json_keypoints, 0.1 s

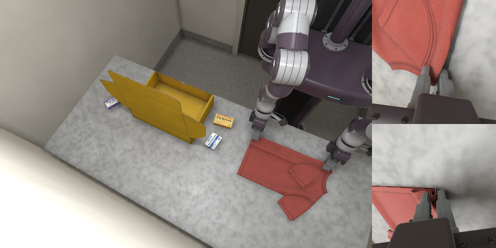R 311 -117 23, 39 10 -92, -92 1 -39, 13. L 306 187 23, 40 -1 -91, -91 -2 -40, 16. Base. Camera 761 -132 1047, -32 -26 -91, -47 88 -8
{"right": {"points": [263.9, -129.4, 132.7, 326.0, -117.2, 29.4, 295.3, -116.9, 16.3]}, "left": {"points": [257.3, 188.4, 133.1, 289.4, 186.6, 16.0, 322.4, 187.2, 30.7]}, "base": [0.0, 0.0, 0.000]}

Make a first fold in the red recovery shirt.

{"right": {"points": [261.7, -129.5, 133.6, 328.2, -117.0, 32.4, 290.2, -116.6, 15.9]}, "left": {"points": [256.1, 188.7, 134.4, 285.3, 186.8, 16.1, 323.8, 187.6, 33.1]}}
